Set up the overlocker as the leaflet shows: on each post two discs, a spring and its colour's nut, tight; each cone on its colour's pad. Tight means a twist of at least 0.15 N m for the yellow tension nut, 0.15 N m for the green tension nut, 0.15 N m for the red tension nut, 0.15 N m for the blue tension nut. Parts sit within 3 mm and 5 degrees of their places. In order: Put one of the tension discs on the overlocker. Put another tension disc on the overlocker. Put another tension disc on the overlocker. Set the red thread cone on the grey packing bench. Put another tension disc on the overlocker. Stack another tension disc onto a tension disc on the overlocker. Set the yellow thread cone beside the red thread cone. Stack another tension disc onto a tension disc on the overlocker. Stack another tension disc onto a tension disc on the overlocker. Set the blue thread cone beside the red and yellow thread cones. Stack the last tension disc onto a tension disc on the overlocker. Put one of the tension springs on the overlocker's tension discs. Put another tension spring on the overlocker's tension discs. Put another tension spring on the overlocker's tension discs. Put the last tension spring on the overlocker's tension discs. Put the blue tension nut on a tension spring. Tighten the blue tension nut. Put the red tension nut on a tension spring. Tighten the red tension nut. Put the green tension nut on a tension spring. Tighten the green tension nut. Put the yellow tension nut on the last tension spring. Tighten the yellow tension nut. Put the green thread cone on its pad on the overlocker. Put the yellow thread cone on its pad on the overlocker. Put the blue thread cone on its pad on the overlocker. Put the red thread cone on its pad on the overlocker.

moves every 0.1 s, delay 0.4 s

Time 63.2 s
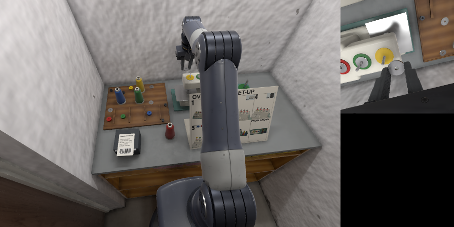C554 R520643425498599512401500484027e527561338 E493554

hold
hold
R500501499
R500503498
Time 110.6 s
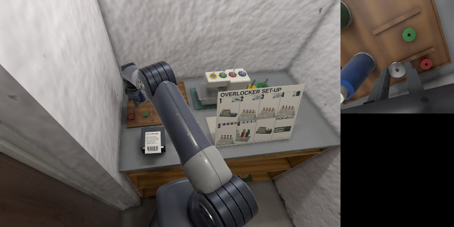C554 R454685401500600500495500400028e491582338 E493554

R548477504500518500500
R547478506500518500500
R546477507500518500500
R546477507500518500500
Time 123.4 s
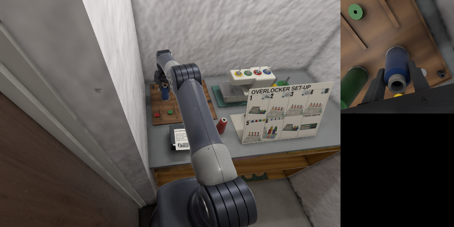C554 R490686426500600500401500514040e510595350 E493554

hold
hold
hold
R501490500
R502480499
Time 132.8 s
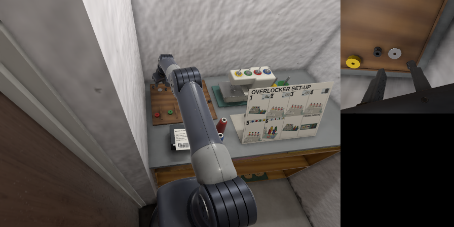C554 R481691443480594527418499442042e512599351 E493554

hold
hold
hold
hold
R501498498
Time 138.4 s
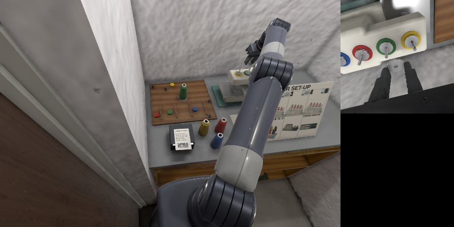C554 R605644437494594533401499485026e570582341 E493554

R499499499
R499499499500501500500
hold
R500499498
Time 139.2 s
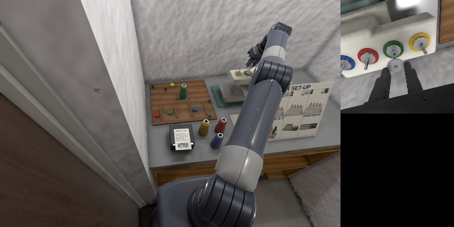C554 R607647437495594534401500485026e572586342 E493554

R500501498
hold
R500500498
R500500499
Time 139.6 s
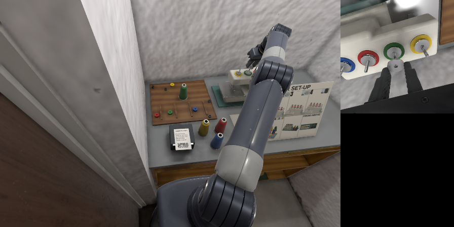C554 R607649436495594534401500486026e572586341 E493554

hold
hold
R499500499
R499501499
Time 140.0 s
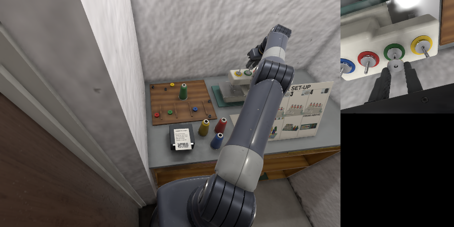C554 R607649436495594534401500486026e572585341 E493554

R499503499
R500504499
R500504499
R500504499
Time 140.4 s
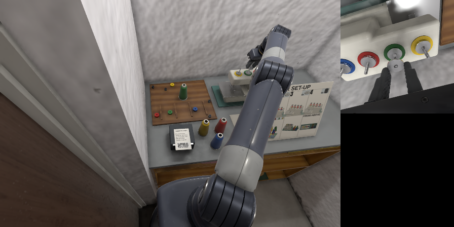C554 R607649436495594534401500486026e572586341 E493554

R500504499
R500503499
R499503499
R499504499
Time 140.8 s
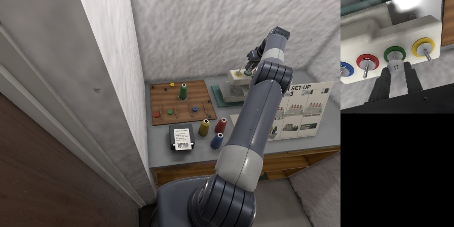C554 R607652436495594533401500486026e572586342 E493554

R500505499
R500504498
R500504498
R499503499
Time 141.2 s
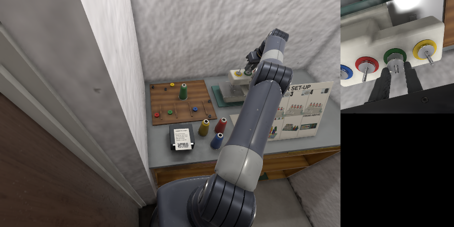C554 R607654437495594534401500486026e572587342 E493554

R499504499
R499503499
hold
hold
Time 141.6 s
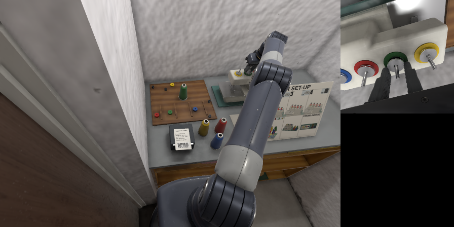C554 R607656436495594534401500485026e572587342 E493554

R500500498500500500516
hold
R499500499
hold
hold
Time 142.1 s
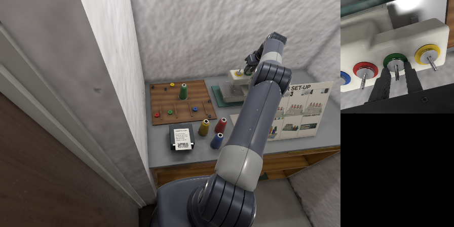C554 R607657437495594534401500486026e572588342 E493554

hold
hold
hold
hold
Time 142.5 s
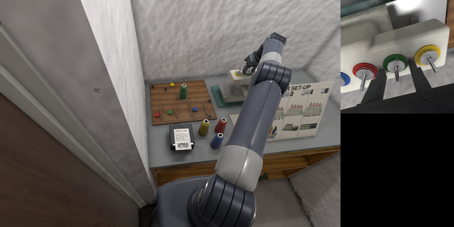C554 R607657436495594534401500486042e572588342 E493554

R499499498
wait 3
R499490499
R496479499500499500500
R486470499500498500500
R475467499500497500486
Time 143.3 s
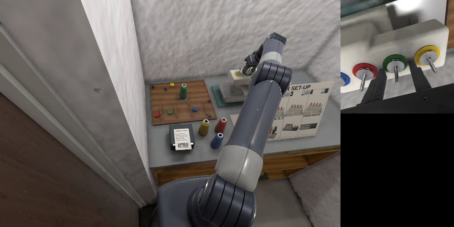C554 R607657436495594534401500485042e572587342 E493554

R462473501501495501500
R453484504501493502500
R446495505501491501500
R445502503501491501500
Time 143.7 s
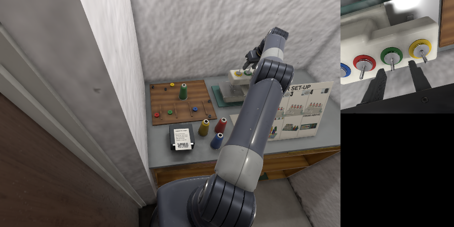C554 R604650436494594534401500484042e570583341 E493554

R445506503501492502500
R446508504501492502500
R448509504501491501500
R448511503501491501500
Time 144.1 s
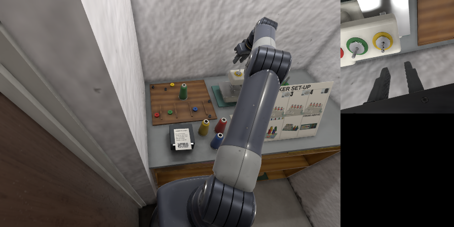C554 R585642438489593534403499474028e561573340 E493554

R448514503502492502500
R447516504502492502500
R449516505502492502500
R450516506502492502500
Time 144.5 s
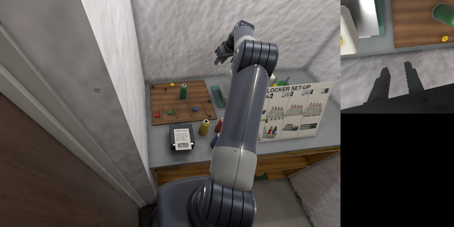C554 R561646440483593533408497462028e552569341 E493554

R451516505503492502500
R450518504503492501500
R451519504502491501500
R450519505503491502500
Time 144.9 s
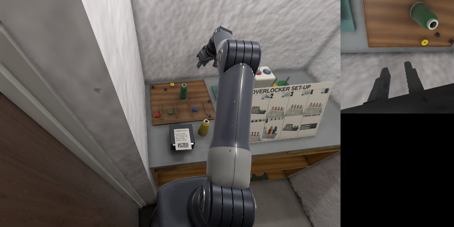C554 R538653442477591533413496450028e542570343 E493554

R452519504503492502500
R452520502503492502500
R453522502503492502500
R453524502503492502500
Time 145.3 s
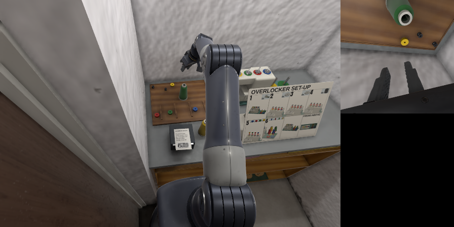C554 R516661444471590533420496440028e533576347 E493554

R455526504504493501500
R457529504504493501500
R460531503503494502500
R467531502502496502500
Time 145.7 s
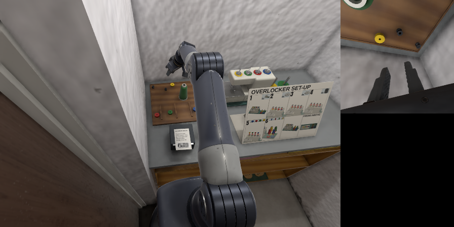C554 R494671446464588532429497430028e524585350 E493554

R479525501
R490517500501499500500
R497508500
hold
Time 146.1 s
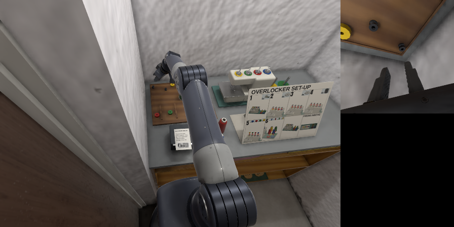C554 R475684447460586532436499423028e515599352 E493554

R501499499
hold
R501500499
R502504500
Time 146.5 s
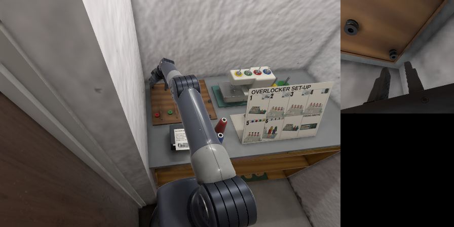C554 R469693448459585532438500421028e512609353 E493554

R502509500
R501514500
R501516500
R501513499
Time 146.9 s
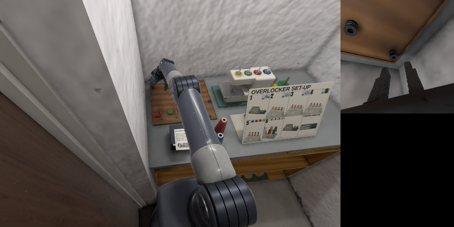C554 R469693448458585533438500421028e512610353 E493554

R500507499
R500503499
hold
hold
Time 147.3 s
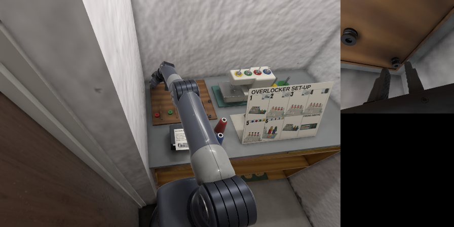C554 R469699448458585532438500421028e512615353 E493554

R501498499500500500472
hold
hold
hold
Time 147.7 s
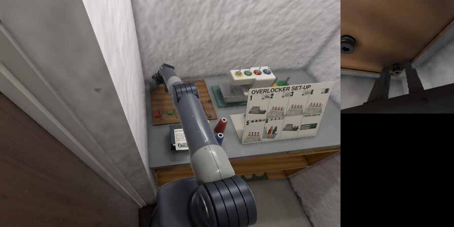C554 R469701448458585533438500421028e512618353 E493554

hold
hold
hold
hold
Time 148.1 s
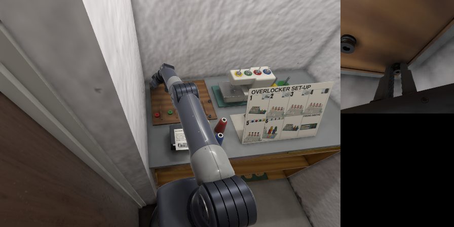C554 R469701448459585533438500421014e512618353 E493554

R501500500
hold
R502500499
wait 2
R500492499
R502483498
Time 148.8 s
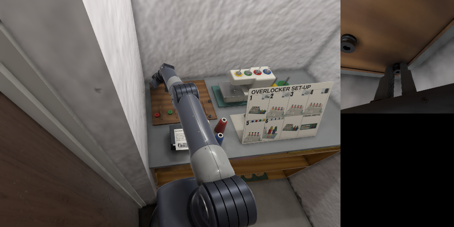C554 R469701448458585533438500421014e512618353 E493554

R511472497500501500500
R523467496500502500500
R535467496499504500500
R543470495499506499500
